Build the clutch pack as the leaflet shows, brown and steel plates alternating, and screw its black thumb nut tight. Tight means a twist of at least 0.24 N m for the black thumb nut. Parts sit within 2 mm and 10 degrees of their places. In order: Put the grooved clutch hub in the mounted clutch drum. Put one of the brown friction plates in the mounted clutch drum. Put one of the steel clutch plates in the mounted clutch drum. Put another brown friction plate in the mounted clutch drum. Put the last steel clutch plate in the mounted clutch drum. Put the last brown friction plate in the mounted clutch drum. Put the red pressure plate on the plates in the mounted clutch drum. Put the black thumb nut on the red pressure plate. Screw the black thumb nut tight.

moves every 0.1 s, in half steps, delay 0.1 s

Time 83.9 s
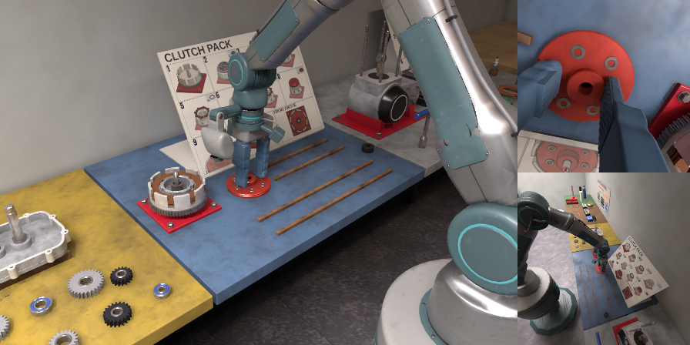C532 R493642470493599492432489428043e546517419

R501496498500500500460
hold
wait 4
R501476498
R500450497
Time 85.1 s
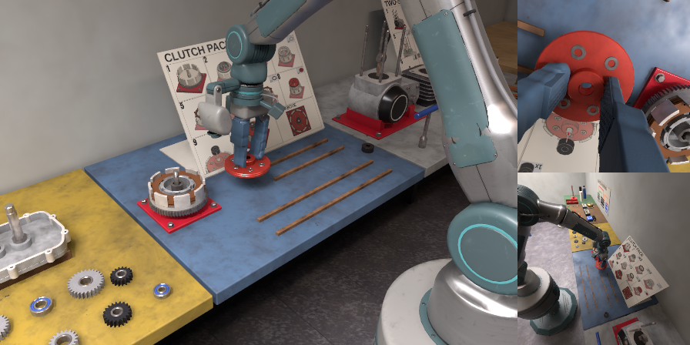C532 R491626469492599492432489428035e550512414

R417444449500502500500
R405464442500502500500
R402478439
R404482441500502500500
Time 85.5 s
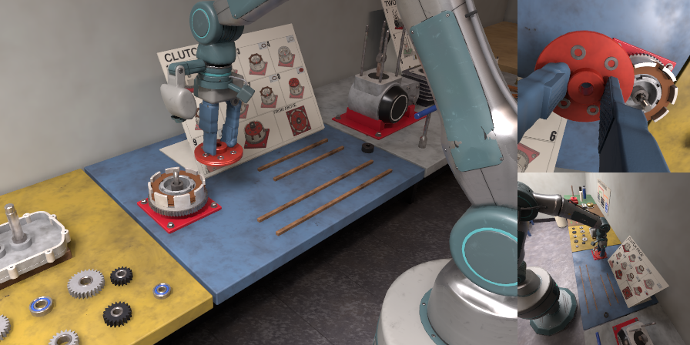C532 R475616459493599493430490429035e547511408

R416488448
R431496458
R456508474500500503500
R480518486
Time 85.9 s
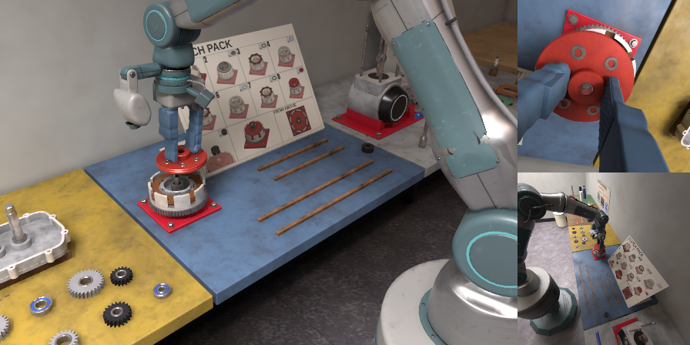C532 R457615448493600493429490430035e536515405

R497516495
hold
hold
hold
hold
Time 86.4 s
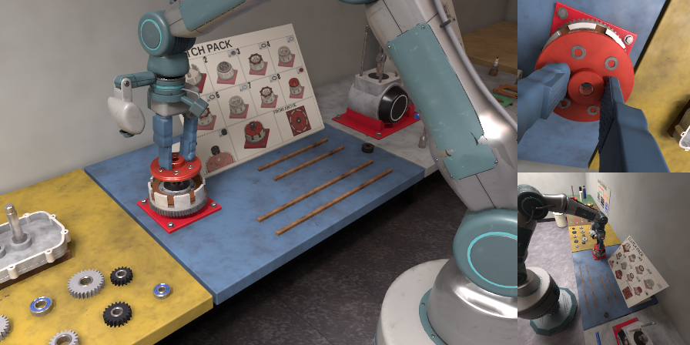C532 R457618448492599493430490430035e536515405

hold
R504496501
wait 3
R498498499
R496500499
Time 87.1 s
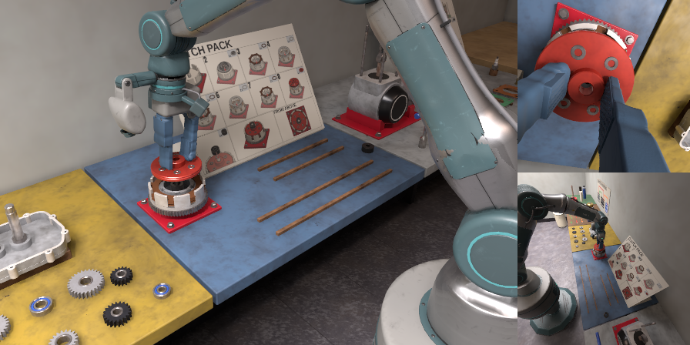C532 R457618448492599493430490430035e536515405

R497506500
R500508500
R503512500
R503512500
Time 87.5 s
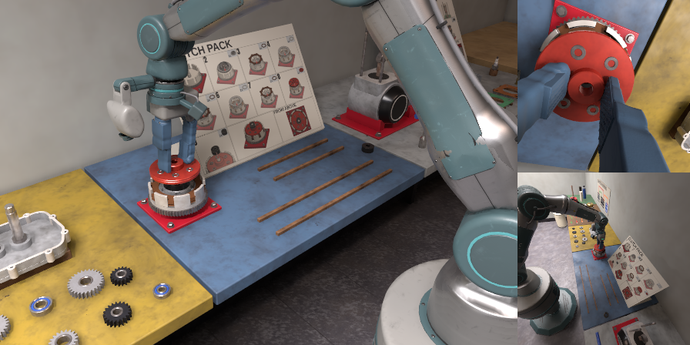C532 R456620448493599493430490430035e535516406

R502516501
R500518500
R500520500
R501518498499500502500
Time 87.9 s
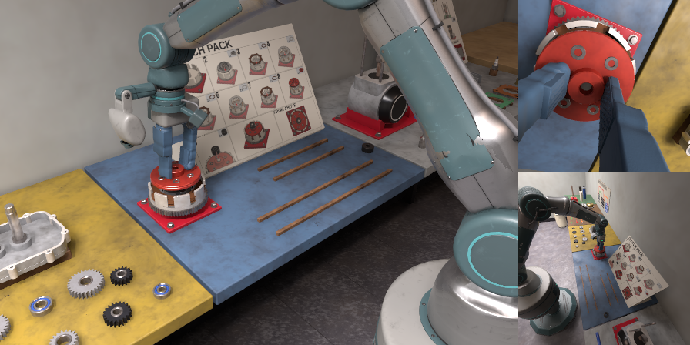C532 R456624448493599493430490430035e533517406

R503514500
R502508501
R501504498
hold
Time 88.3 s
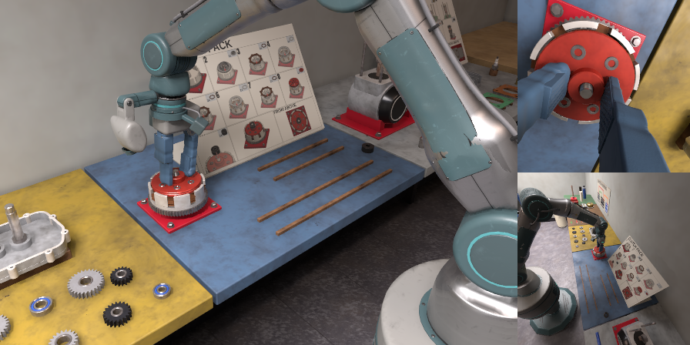C532 R456627448492599492430489430035e533518407

R500498500
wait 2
R498498499500500500514
R498498499500500500508
hold
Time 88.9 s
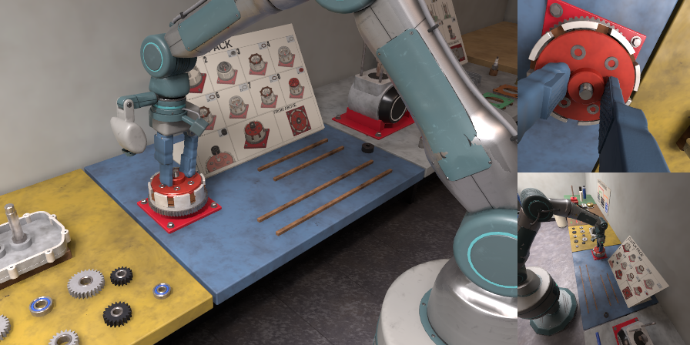C532 R456627448492599492429489430035e532519407

R498496499
R501488498
R503476500
R503460500
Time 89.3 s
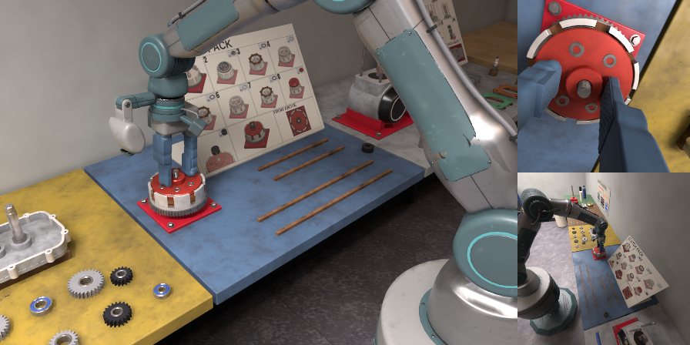C532 R455627448492599492429489430043e532519407

R504452501
R503464500
R503484500
hold
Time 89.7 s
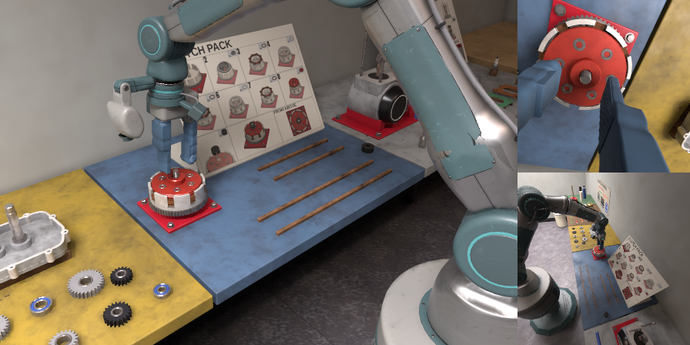C532 R456619448492599492429489430043e534517406

hold
R518484507500500500496
R539474519
R569474539
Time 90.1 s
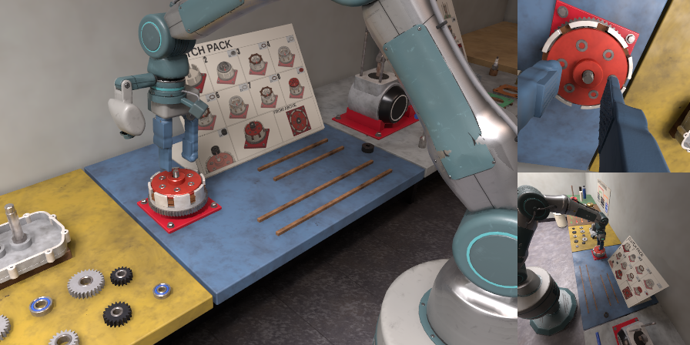C532 R457618449492599492429489430040e535516406

R594488552501498498500
R609496562
R615498565503496497500
R620504566503496497500
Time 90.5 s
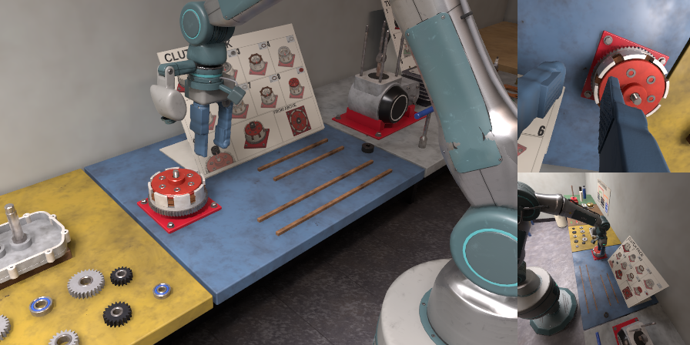C532 R476616460493599493430489429039e545511408

R621510564504496495500
R621516564504496495500
R618518564504496495500
R615518565504496495500
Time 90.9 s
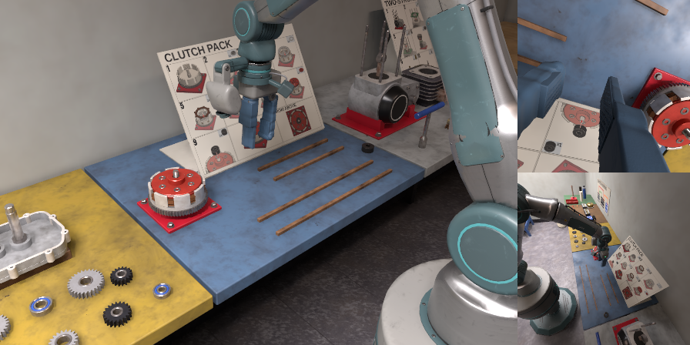C532 R503619474495600494433492427039e557508412

R614518563504496495500
R612518565504496495500
R612520565505496497500
R612522565505496497500
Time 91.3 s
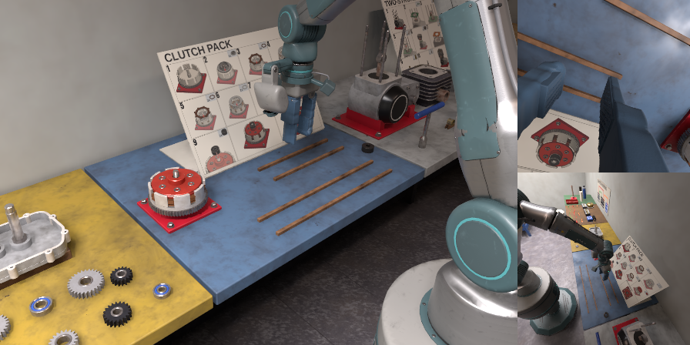C532 R522622486496600496434494425039e562508416

R612524565504496495500
R614522566504496495500
R616520567504496495500
R614520563504498495500
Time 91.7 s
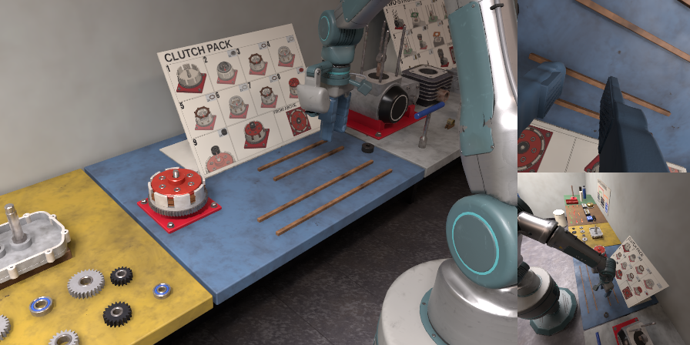C532 R545627499498600498436497423039e570511423

R608524561504498495500
R593530551
R576532540503498497500
R548536524
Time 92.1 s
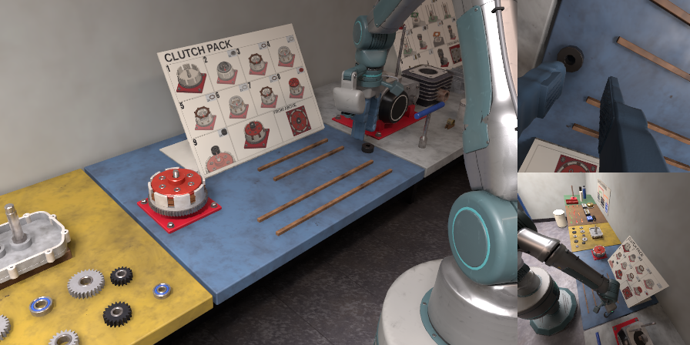C532 R565633511499600499437498422039e577515432

R522534511
R506522502
hold
R500498497
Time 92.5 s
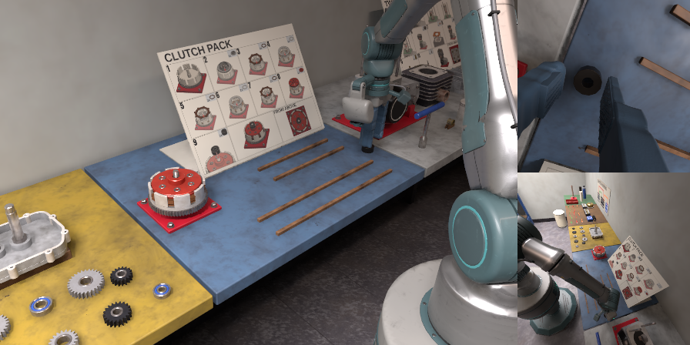C532 R570639513500600499438499422039e579519437

hold
hold
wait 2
R497496497
hold
